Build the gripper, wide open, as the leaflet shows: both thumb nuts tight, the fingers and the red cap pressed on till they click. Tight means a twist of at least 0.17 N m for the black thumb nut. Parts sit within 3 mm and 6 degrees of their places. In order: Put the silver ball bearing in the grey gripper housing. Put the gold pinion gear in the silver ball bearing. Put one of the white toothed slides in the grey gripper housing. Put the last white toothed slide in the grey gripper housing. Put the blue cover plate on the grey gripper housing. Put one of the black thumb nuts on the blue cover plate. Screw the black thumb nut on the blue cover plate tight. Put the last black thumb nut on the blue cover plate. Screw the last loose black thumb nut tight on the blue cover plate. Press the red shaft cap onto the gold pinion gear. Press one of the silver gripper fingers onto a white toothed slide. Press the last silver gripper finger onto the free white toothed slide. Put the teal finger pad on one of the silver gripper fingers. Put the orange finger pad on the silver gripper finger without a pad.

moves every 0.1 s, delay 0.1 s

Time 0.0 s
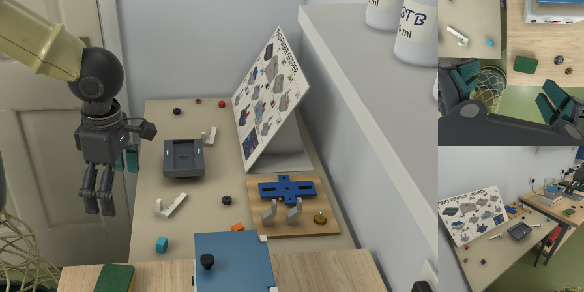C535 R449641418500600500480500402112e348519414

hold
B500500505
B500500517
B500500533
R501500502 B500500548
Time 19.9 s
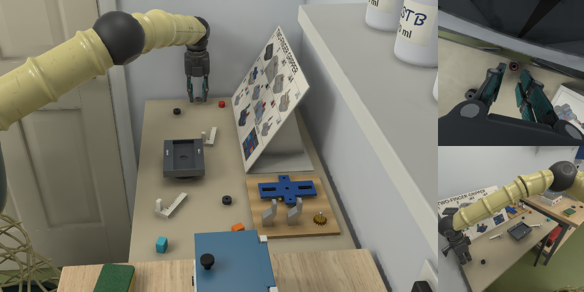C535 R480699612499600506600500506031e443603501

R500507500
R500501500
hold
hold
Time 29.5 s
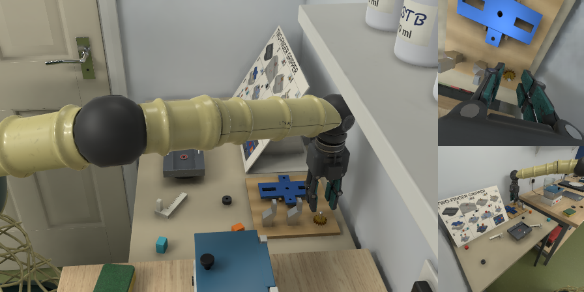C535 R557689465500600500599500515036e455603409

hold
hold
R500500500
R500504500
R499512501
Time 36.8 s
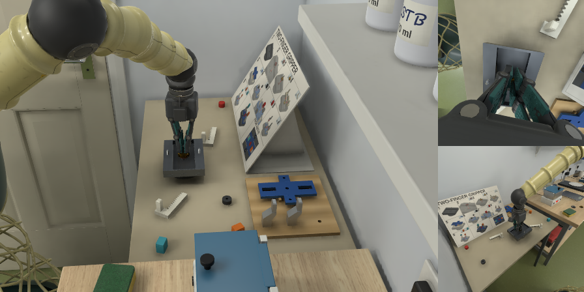C535 R473687523500600494600500493007e440566429

R499501500
hold
R500502500
hold
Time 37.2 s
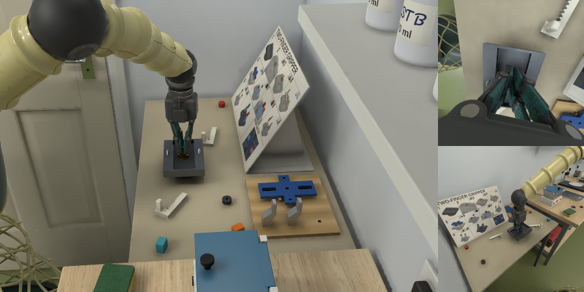C535 R473688523500600495600500493007e440566429

hold
hold
R500497500
R500494500
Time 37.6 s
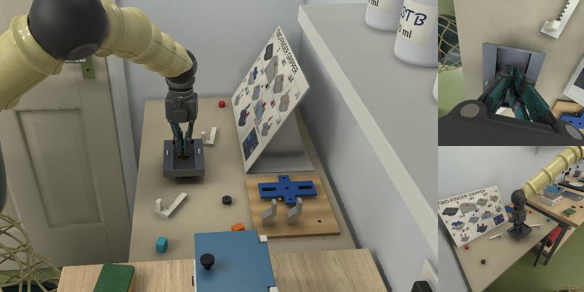C535 R473688523500600495600500493007e440566429

R500496500
R500501500
hold
R499501500
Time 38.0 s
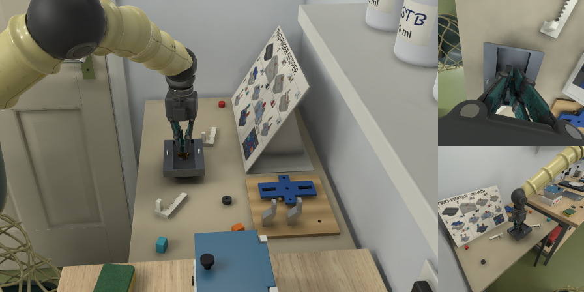C535 R473687522500600495600500493007e439566429

R499500499
hold
R501501499
R501502500
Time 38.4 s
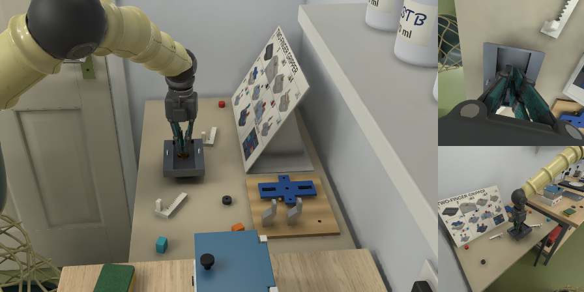C535 R473687522500600495600500493007e439566429

R500502500
R500502499499500500500
hold
R500501500
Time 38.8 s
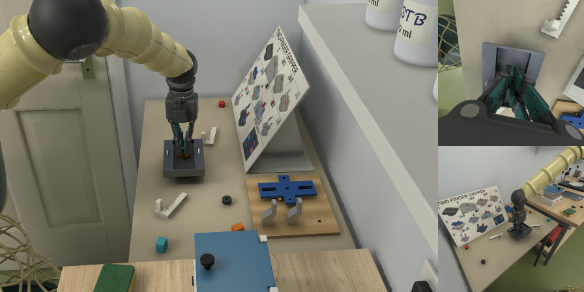C535 R473688522500600494600500493007e440566430

hold
hold
R500497500
R500494500
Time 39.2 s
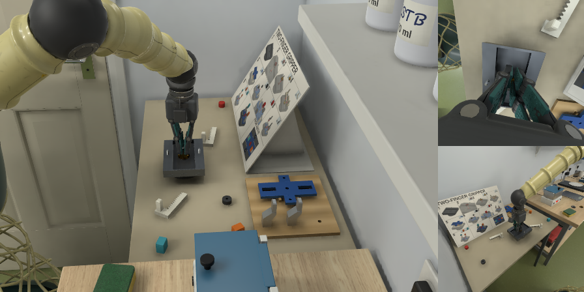C535 R474688522500600494600500493007e440566430

R500496501
R500500501
R499502500
hold
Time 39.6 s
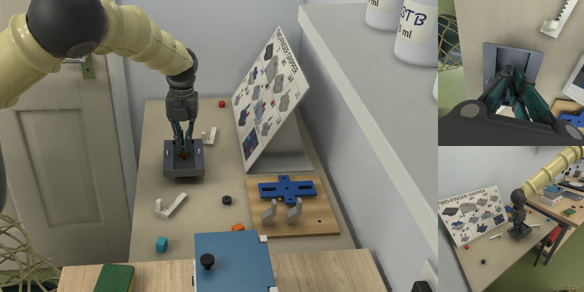C535 R474687522500600494600500493007e439566430

R500500500
hold
R500501500
R500502500e502504498
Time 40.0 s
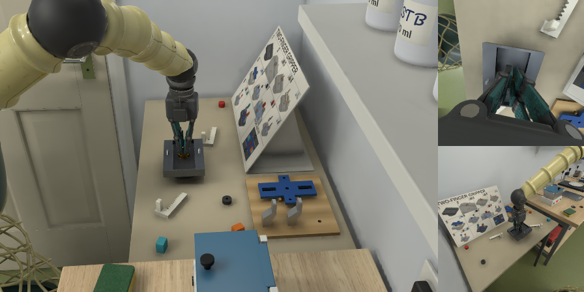C535 R474688522500600494600500493007e439566430

hold
R499501500
R499501500
hold
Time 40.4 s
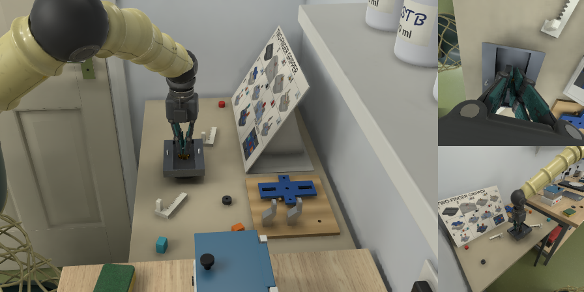C535 R473688522500600494600500493007e440567430

hold
R500501500500500500515
R500501500500500500511
hold
hold
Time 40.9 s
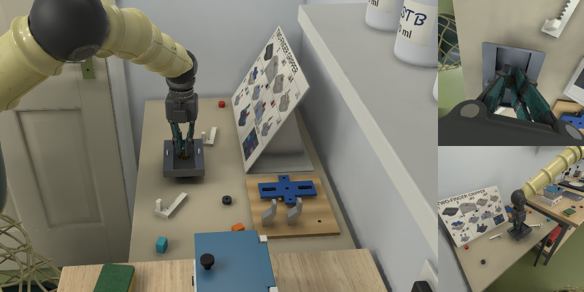C535 R473689522500600494600500493018e440567430

hold
hold
R499490501
R500481503500500500518
R504481512501501500500
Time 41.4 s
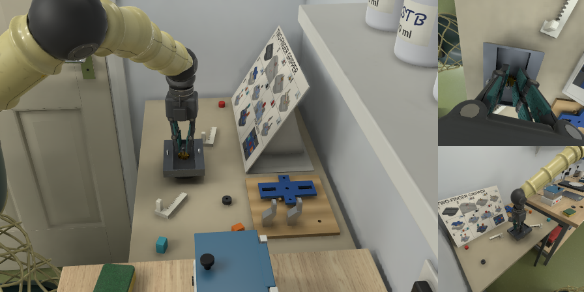C535 R473684523500600494600500493024e438565429

R510486523
R516493535502501500500e508509523
R518499541502502500500e511514529
R518505542503502500500e512516533
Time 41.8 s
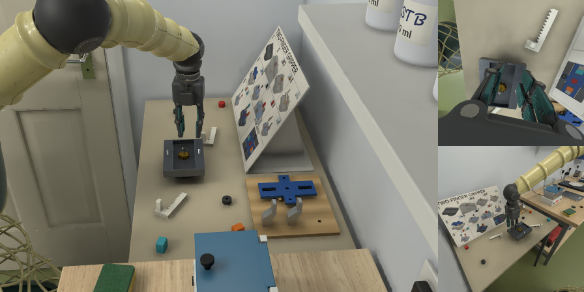C535 R480681537499600497600500490036e441568439

R517509540503502499500e511517532
R514510532502501499500
R510510523
R505509512
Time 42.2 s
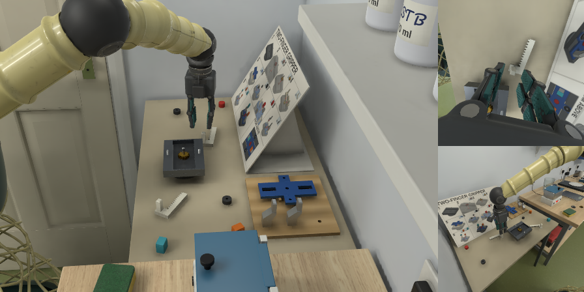C535 R486685551499600499599500489036e445575451

R501509504501500499500
R500505501
hold
R499500500
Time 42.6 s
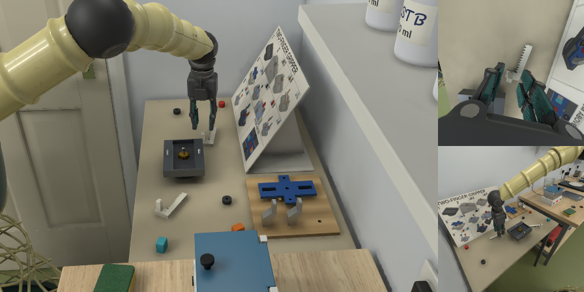C535 R487687552500600500599500489036e446576452

hold
hold
hold
R500506500500501500500
R501512499
